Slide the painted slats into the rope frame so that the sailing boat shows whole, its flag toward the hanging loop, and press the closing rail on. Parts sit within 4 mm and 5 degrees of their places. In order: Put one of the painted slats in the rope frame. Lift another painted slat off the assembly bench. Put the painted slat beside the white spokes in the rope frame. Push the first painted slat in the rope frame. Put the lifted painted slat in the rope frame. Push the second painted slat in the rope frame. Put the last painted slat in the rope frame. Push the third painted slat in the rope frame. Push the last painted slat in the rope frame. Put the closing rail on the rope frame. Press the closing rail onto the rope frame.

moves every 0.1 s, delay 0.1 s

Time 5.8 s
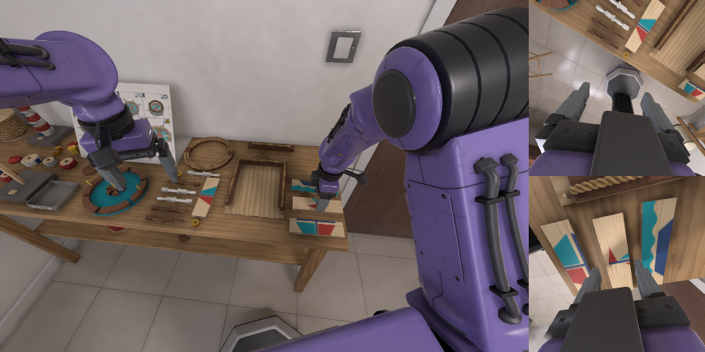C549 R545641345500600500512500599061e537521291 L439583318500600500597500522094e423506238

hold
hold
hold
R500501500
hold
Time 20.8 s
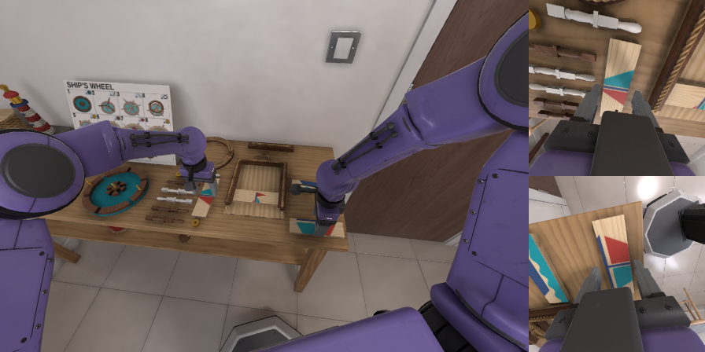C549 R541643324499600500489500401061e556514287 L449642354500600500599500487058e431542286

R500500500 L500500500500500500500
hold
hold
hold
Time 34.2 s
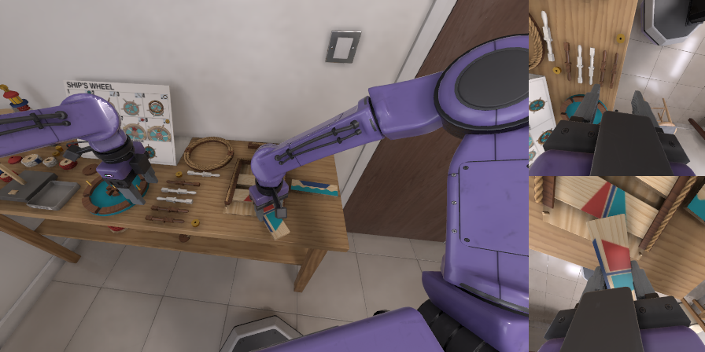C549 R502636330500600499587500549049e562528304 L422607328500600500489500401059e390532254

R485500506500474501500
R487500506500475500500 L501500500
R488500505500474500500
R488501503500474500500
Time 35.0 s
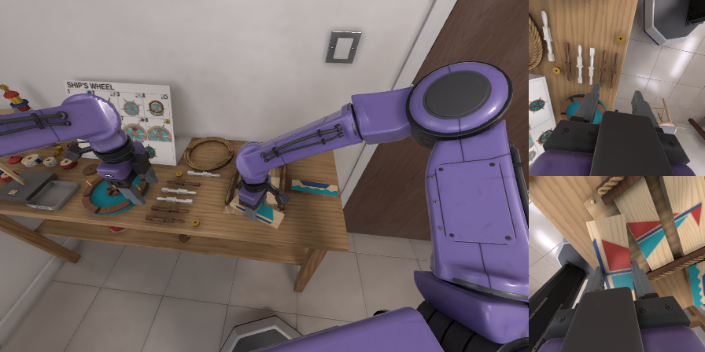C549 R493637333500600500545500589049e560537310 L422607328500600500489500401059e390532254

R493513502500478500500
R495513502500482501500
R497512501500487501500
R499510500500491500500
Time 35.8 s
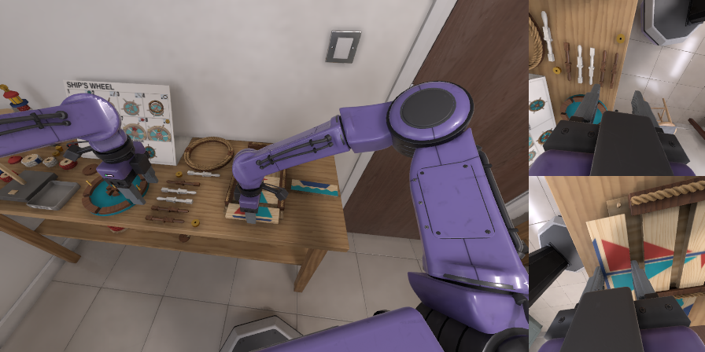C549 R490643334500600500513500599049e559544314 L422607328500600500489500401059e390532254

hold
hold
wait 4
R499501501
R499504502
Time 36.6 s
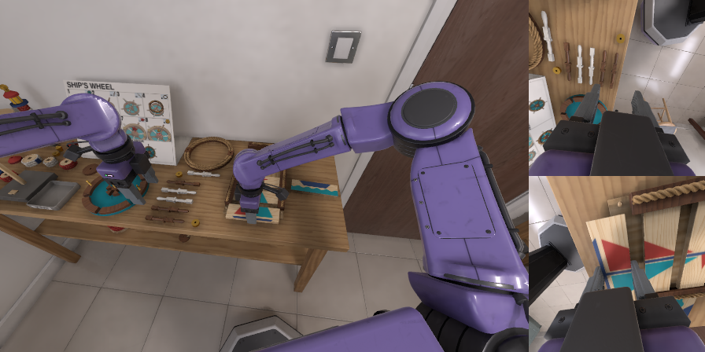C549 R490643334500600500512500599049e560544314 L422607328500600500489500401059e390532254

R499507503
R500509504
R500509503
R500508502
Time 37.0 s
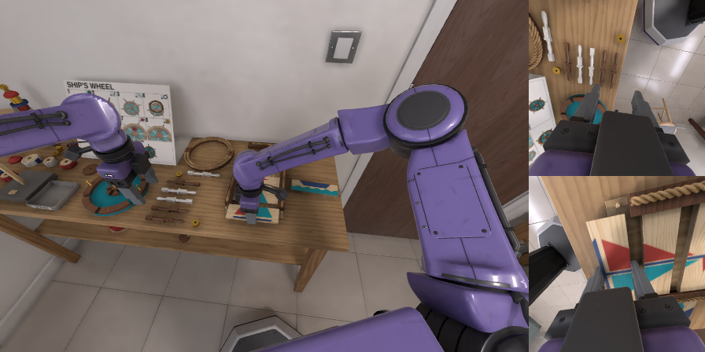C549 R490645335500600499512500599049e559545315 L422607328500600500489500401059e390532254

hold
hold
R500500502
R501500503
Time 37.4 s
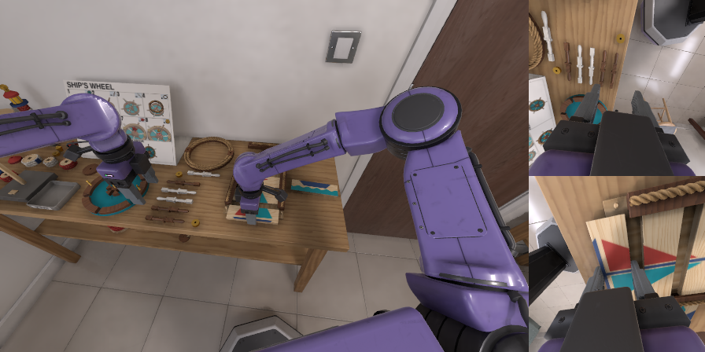C549 R490647336500600500512500599049e558546315 L422607328500600500489500401059e390532254

R501500506
R501500507e502505502
R501500510
R501500511
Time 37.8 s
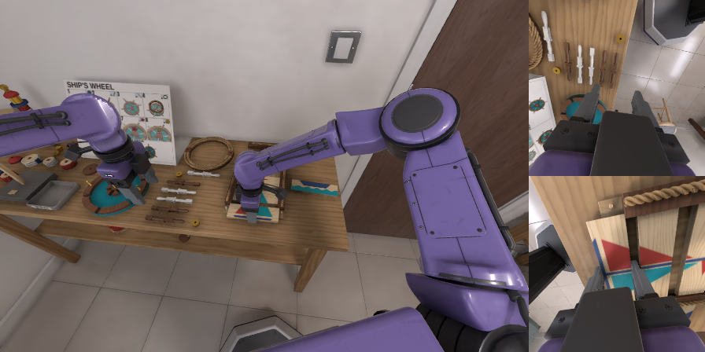C549 R490647337500600500512500599049e558547315 L422607328500600500489500401059e390532254

R502500514
R502501516
R502501517
R502500517
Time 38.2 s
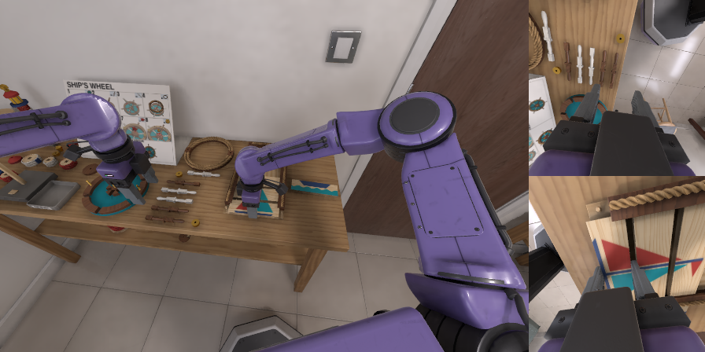C549 R491647342500600499512501599049e559549316 L422606328500600500489500401059e390532254

R502500517
R503500517
R503500516
R502500515
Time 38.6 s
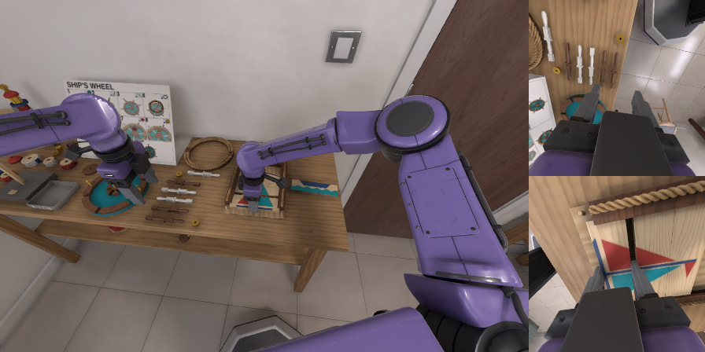C549 R492647347500600499512501599049e558550317 L422606328500600500489500401059e390532254

R502500513
R501500511
R501500508e501506502
R501500506
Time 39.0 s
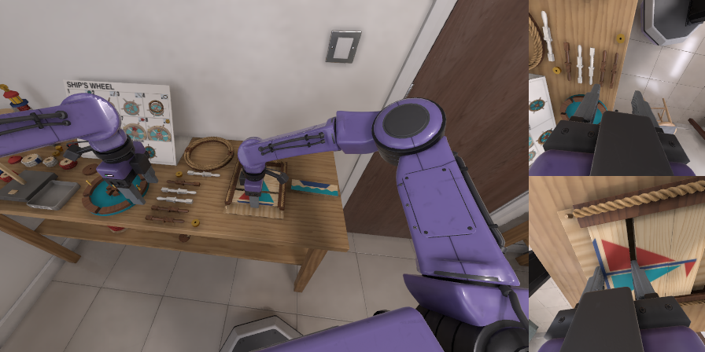C549 R492647351500600499512501599049e558552317 L422606328500600500489500401059e390532254

hold
hold
hold
hold
R500500500500500500514
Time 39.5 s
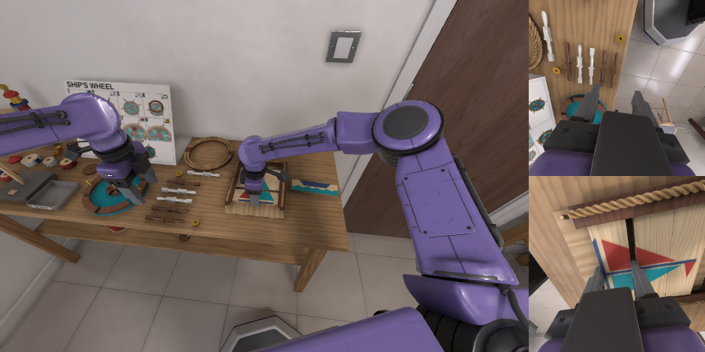C549 R492647352500600500512500599049e559553318 L422606328500600500489500401059e390532254

R500500500500500500511
hold
R500500500
R500498500
R500494500
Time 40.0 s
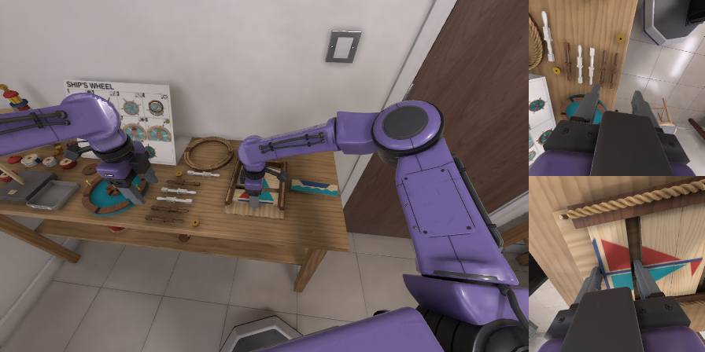C549 R492647353500600500512500599060e558553318 L422606328500600500489500401059e390532254

R501489501
R502484501
R506479501
R511475501
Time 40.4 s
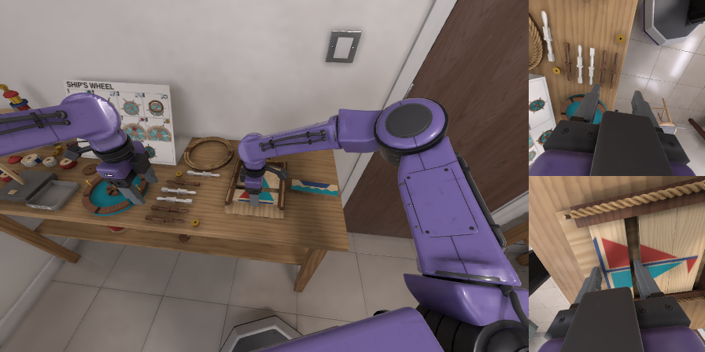C549 R492644353500600500512500599060e559551317 L422606328500600500489500401059e390532254

R518473503
R527475505500501500500
R534479508e531491493
R540483509500502500500
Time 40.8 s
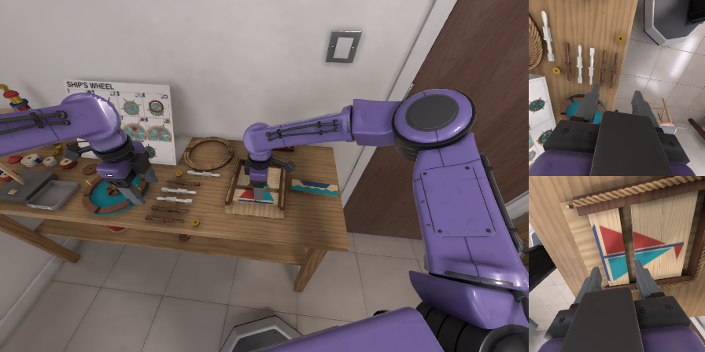C549 R497636354500600500512500599060e564547315 L422606328500600500489500401059e390532254

R544488510
R545491511
R546495511500502499500e533502491
R545498511
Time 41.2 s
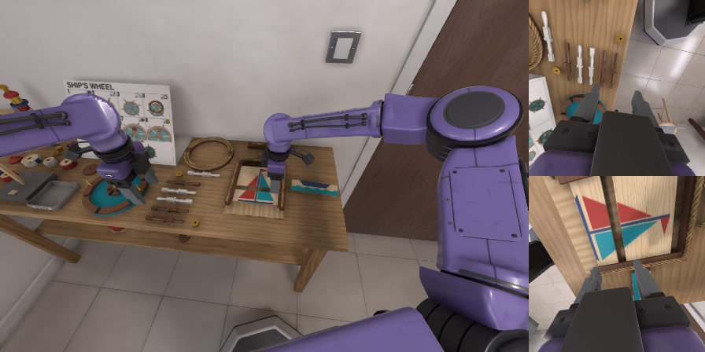C549 R511632357500600500514500599060e575545312 L422607328500600500489500401059e390532254

R546501510500502499500
R546503510
R546505510499502500500
R546509510e528511491
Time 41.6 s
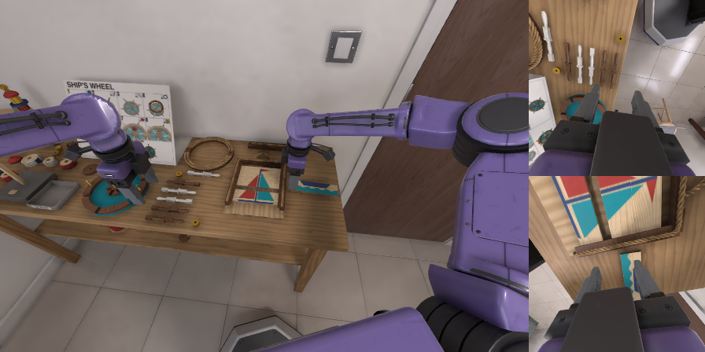C549 R525631360500600500516500599060e586546309 L422606328500600500489500401059e390532254

R543514509500502500500
R538518508
R529520505500502499500
R520520504
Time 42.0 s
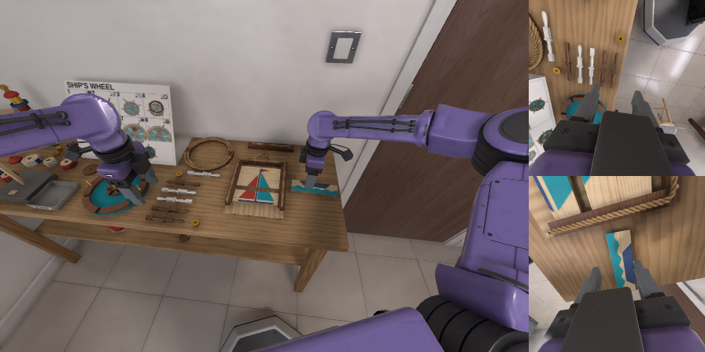C549 R539635363500600500518500598060e594550306 L422607328500600500489500401059e390532254

R512519502
R507517501
R504512501
hold
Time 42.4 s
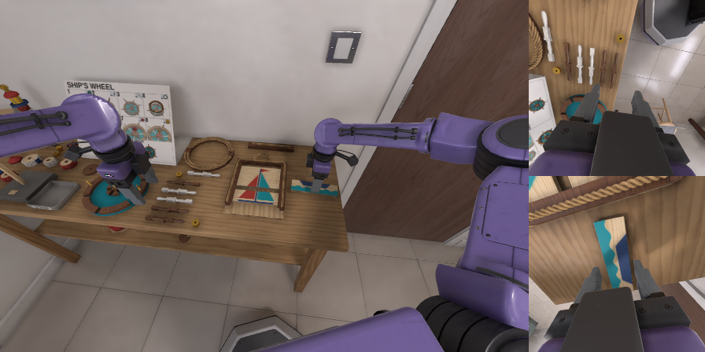C549 R545641364501600499519501598060e596553306 L422607328500600500489500401059e390532254

hold
hold
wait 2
R499502500
R499504500
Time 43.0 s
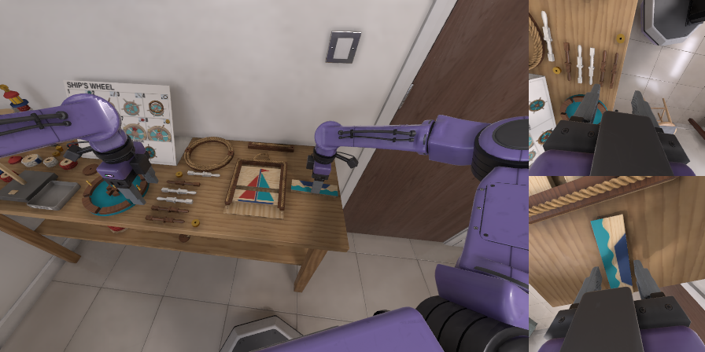C549 R545643365501600500519500598060e596553307 L422607328500600500489500401059e390532254

R499508500
R500510500e501507502
R500512500
R501512500
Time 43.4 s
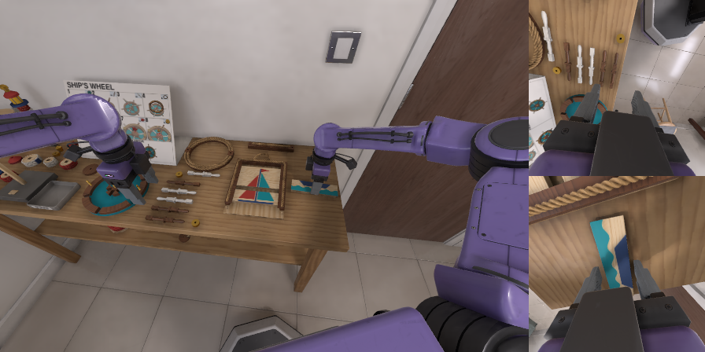C549 R545645365501600499519500598060e595554307 L422607328500600500489500401059e390532254

R501511500
R500508500
R500505500
hold
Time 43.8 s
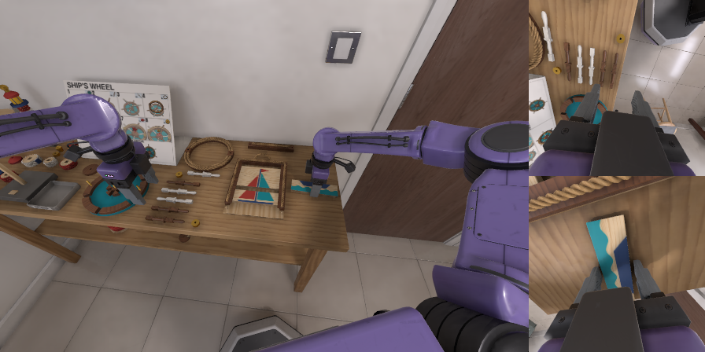C549 R545649365501600499519500598060e595556308 L422607328500600500489500401059e390532254

R500501500
hold
R500500500500500500460
R500500500500500500460
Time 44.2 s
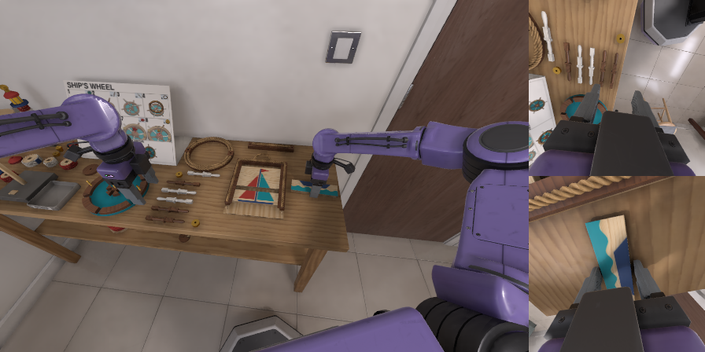C549 R545649365501600500519500598060e595556308 L422607328500600500489500401059e390532254

R500500500500500500460
R500500500500500500490
R500500500500500500490
R500500500500500500490
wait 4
R500495500
R500490500
R497484499
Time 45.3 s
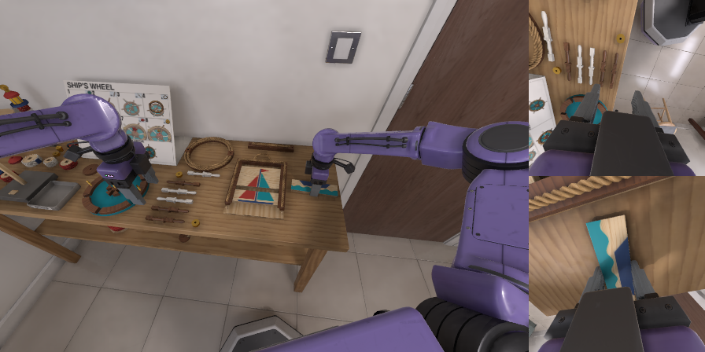C549 R545649365501600499519500598049e595556308 L422607328500600500489500401059e390532254

R494480496
R489479493
R485479489
R480483485
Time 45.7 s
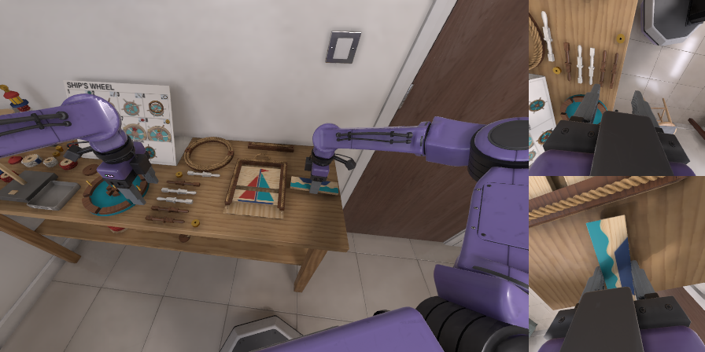C549 R544644364501600500519500598049e595554307 L422607328500600500489500401059e390532254

R475486482500499500500e495491499
R470490480
R467493478500498500500
R463495475
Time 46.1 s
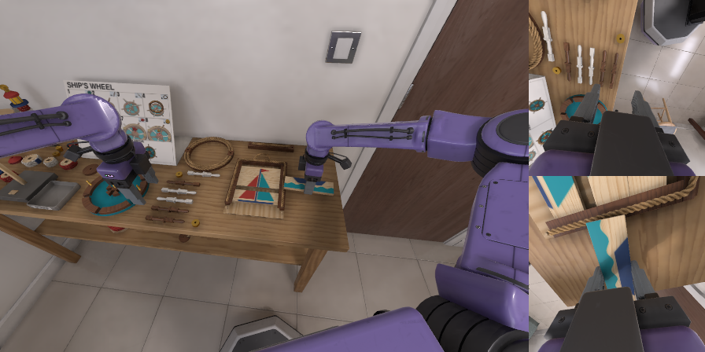C549 R536639359501600500519500598049e594550307 L422607328500600500489500401059e390532254

R461497474500498501500
R459498473e479492506
R459499474
R458499476499499500500
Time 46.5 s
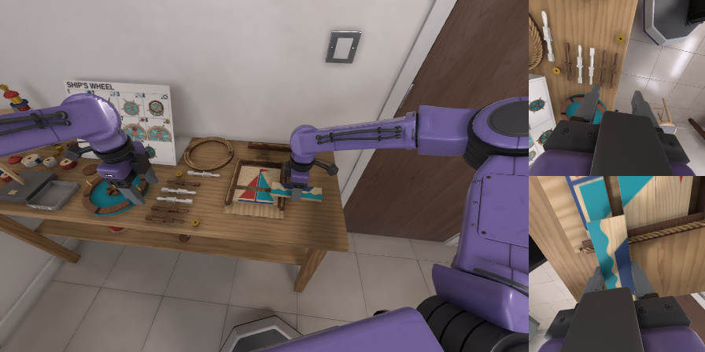C549 R524637351501600500517500599049e588546308 L422607328500600500489500401059e390532254

R458499478500498500500
R457500480e469496509
R458501482500498501500
R461501484
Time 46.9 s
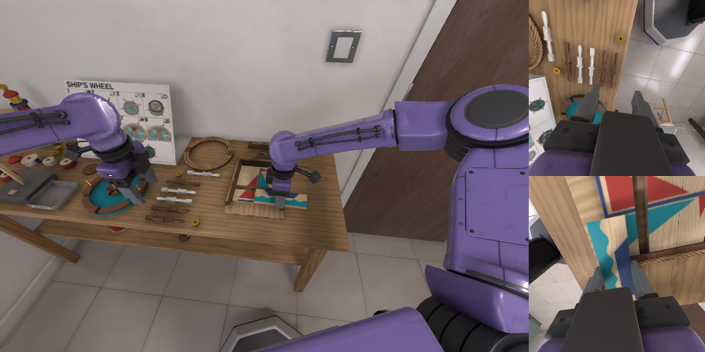C549 R511637343501600500515500599049e578543311 L422606328500600500489500401059e390532254

R464500485
R468500486500499500500
R471501488500498500500
R475503491
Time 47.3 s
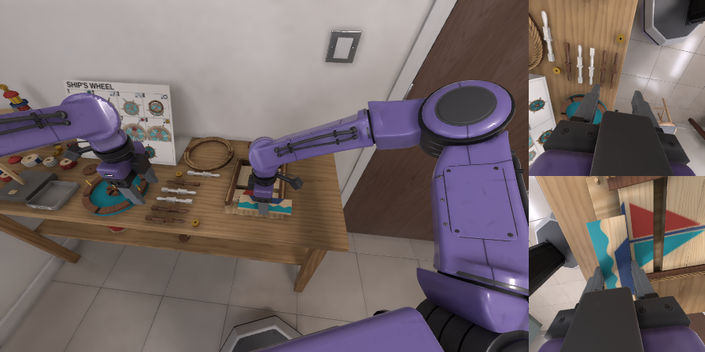C549 R497637338500600500514500599049e566543313 L422606328500600500489500401059e390532254

R479505493
R485509495e487507504
R490513496
R495516499
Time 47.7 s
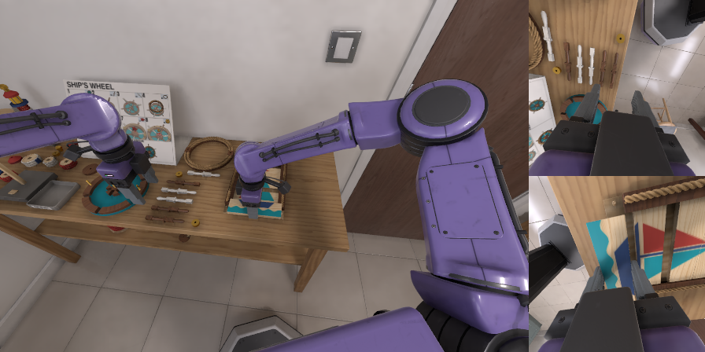C549 R491639336500600500512500599049e562543314 L422606328500600500489500401059e390532254

R497516500
R499515501
R501513500
R502510500
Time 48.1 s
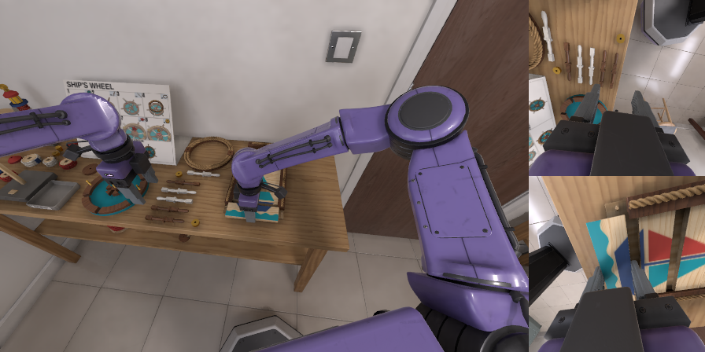C549 R490644335500600500512500599049e559546315 L422606328500600500489500401059e390532254

R501507500
hold
hold
hold
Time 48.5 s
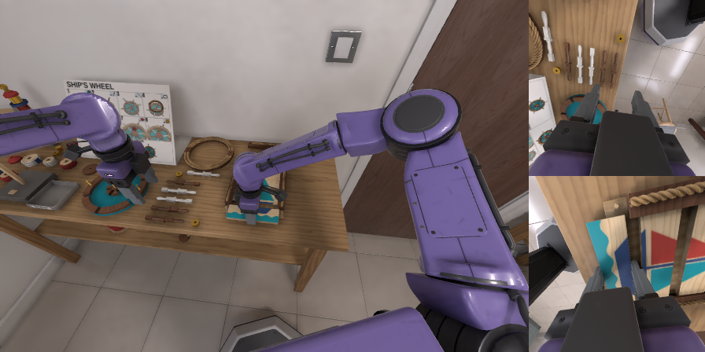C549 R490647336500600500512500599049e559548316 L422606328500600500489500401059e390532254

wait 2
R501500500
R501500501
R500501502
R500500504
R500500506
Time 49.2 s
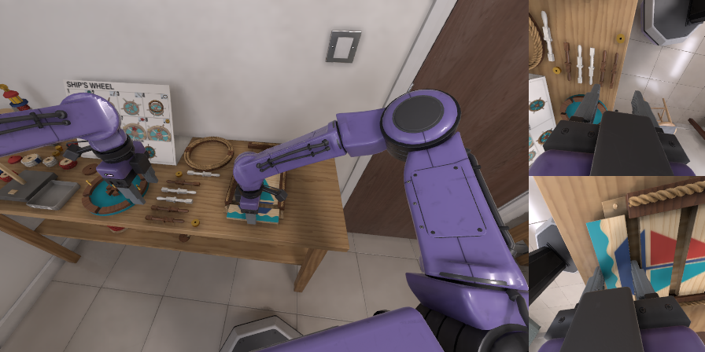C549 R490647336500600500512500599049e559548316 L422606328500600500489500401059e390532254

R501500508
R501500510
R502500511
R502500513
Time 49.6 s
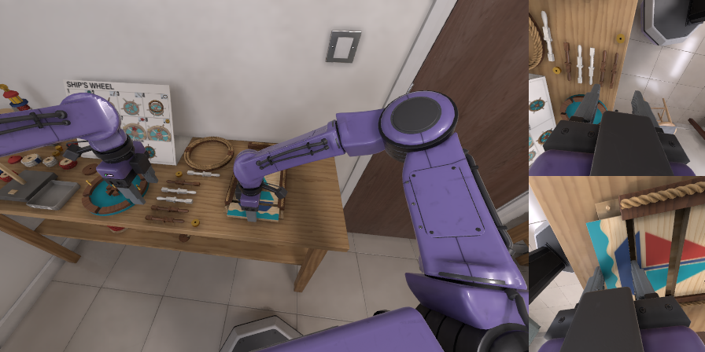C549 R490647338501600500512500599049e559548316 L422606328500600500489500401059e390532254

R502500514
R502500513
R501500511
R501500509
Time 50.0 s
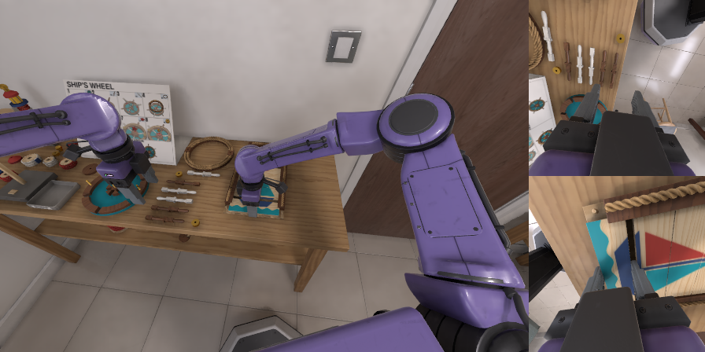C549 R491647343500600499512501599049e559550316 L422606328500600500489500401059e390532254

R501500507
hold
hold
hold
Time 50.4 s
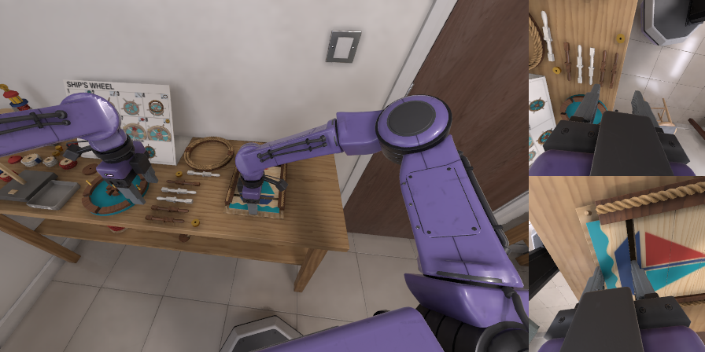C549 R491647345500600500512500599049e559550317 L422606328500600500489500401059e390532254

hold
R500500501500500500514
R500500501500500500508
hold
hold
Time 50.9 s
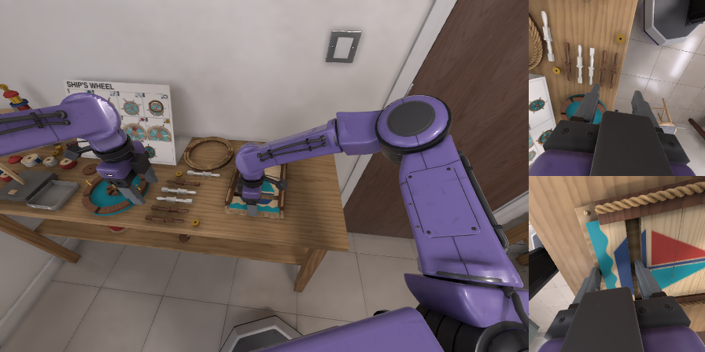C549 R491647345501600500512500599056e559550317 L422606328500600500489500401059e390532254

R500498499e503502501
R500494499
R500489499
R500486498
